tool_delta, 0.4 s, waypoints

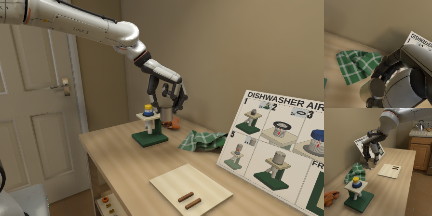R 12 218 726, 1 100 0, 99 -1 16, 41, tips 21 35 176, 34 98 178, 8 97 178, -14 60 80, -31 59 72. Camera 418, -1 29 96, 100 2 0

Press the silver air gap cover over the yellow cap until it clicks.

R651451451501500473485t502533490i497482495m500483494r500501500l501500500
